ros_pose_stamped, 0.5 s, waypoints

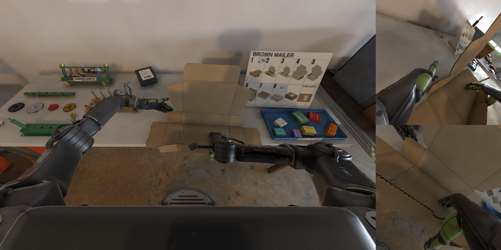R 360 -110 722, -1 0 -100, 100 -9 -1, 96, tips 15 -12 123, 21 105 124, 4 104 125, -13 107 122, -28 103 103. L 524 127 781, -60 -72 -36, -80 54 26, 0, tips 56 -104 74, 22 -106 124, 4 -107 125, -13 -107 122, -29 -104 102. Base. Head 0 55. Camera 91 1 1298, 57 0 -82, 0 -100 0
right_pose: {position: {x: 0.3603, y: -0.1101, z: 0.7223}, orientation: {x: -0.738, y: -0.675, z: 0.003, w: 0.005}}
right_gripper: {position: 0.0960}
right_thumb: {thumb_x: 0.0147, thumb_y: -0.0117, thumb_z: 0.1226}
right_index: {index_x: 0.0213, index_y: 0.1054, index_z: 0.1243}
right_middle: {middle_x: 0.0036, middle_y: 0.1043, middle_z: 0.1248}
right_ring: {ring_x: -0.0126, ring_y: 0.1070, ring_z: 0.1216}
right_little: {little_x: -0.0280, little_y: 0.1034, little_z: 0.1028}
left_pose: {position: {x: 0.5235, y: 0.1275, z: 0.7810}, orientation: {x: 0.451, y: -0.689, z: 0.165, w: 0.543}}
left_gripper: {position: 0.0000}
left_thumb: {thumb_x: 0.0559, thumb_y: -0.1038, thumb_z: 0.0742}
left_index: {index_x: 0.0215, index_y: -0.1060, index_z: 0.1241}
left_middle: {middle_x: 0.0042, middle_y: -0.1067, middle_z: 0.1254}
left_ring: {ring_x: -0.0126, ring_y: -0.1071, ring_z: 0.1220}
left_little: {little_x: -0.0288, little_y: -0.1040, little_z: 0.1024}
base: {forward: 0.0000, left: 0.0000, turn_left: 0.000}
head: {pan: 0.001, tilt: 0.960}

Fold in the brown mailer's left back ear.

right_pose: {position: {x: 0.3579, y: -0.1110, z: 0.7137}, orientation: {x: -0.737, y: -0.675, z: 0.018, w: 0.017}}
right_thumb: {thumb_x: 0.0157, thumb_y: -0.0090, thumb_z: 0.1231}
right_index: {index_x: 0.0214, index_y: 0.1054, index_z: 0.1246}
right_middle: {middle_x: 0.0055, middle_y: 0.1103, middle_z: 0.1263}
right_ring: {ring_x: -0.0126, ring_y: 0.1071, ring_z: 0.1215}
right_little: {little_x: -0.0283, little_y: 0.1046, little_z: 0.1018}
left_pose: {position: {x: 0.5143, y: 0.1244, z: 0.7800}, orientation: {x: 0.483, y: -0.679, z: 0.107, w: 0.543}}
left_gripper: {position: 0.0006}
left_thumb: {thumb_x: 0.0560, thumb_y: -0.1039, thumb_z: 0.0742}
left_index: {index_x: 0.0217, index_y: -0.1058, index_z: 0.1242}
left_middle: {middle_x: 0.0044, middle_y: -0.1073, middle_z: 0.1248}
left_ring: {ring_x: -0.0132, ring_y: -0.1063, ring_z: 0.1221}
left_little: {little_x: -0.0292, little_y: -0.1034, little_z: 0.1021}
base: {forward: 0.0002, left: 0.0004, turn_left: 0.000}
head: {pan: 0.000, tilt: 0.959}
